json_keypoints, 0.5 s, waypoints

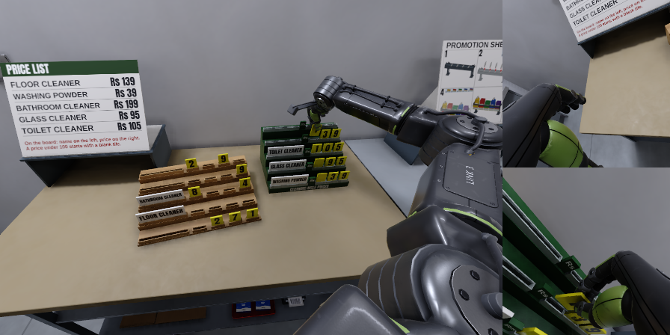R 502 -648 196, -5 -36 -93, 88 -47 13, 1, tips 15 39 125, 24 54 126, 7 54 126, -10 42 56, -22 42 51. L 450 275 335, 0 0 -100, -100 0 0, 96, tips 15 12 123, 21 -106 124, 4 -106 125, -13 -107 122, -28 -104 102. Base. Head -36 40. Camera 91 -51 568, 62 -45 -64, -59 -81 0
{"right": {"points": [508.3, -605.1, 307.8, 493.0, -643.2, 194.6, 510.9, -652.7, 197.2], "thumb": [15.1, 38.7, 124.9], "index": [23.9, 54.4, 125.6], "middle": [7.1, 53.9, 126.1], "ring": [-9.9, 42.3, 56.0], "little": [-21.9, 42.3, 50.8]}, "left": {"points": [450.5, 274.7, 455.3, 392.2, 274.7, 335.4, 508.2, 274.7, 335.1], "thumb": [15.1, 12.0, 123.1], "index": [21.1, -105.7, 124.2], "middle": [4.0, -106.2, 125.3], "ring": [-12.5, -106.9, 121.5], "little": [-28.1, -104.4, 102.2]}, "base": [0.0, 0.0, 0.000], "head": [-0.625, 0.698]}

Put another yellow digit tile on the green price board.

{"right": {"points": [512.8, -597.8, 299.4, 493.7, -639.9, 188.2, 511.5, -648.7, 190.3], "thumb": [16.0, 49.9, 121.5], "index": [23.0, 49.5, 123.9], "middle": [6.2, 47.2, 123.0], "ring": [-10.4, 41.8, 56.6], "little": [-21.6, 42.4, 50.7]}, "left": {"points": [450.4, 274.9, 455.3, 392.3, 274.8, 335.3, 508.3, 274.8, 335.2]}, "base": [-0.1, -0.1, 0.000]}
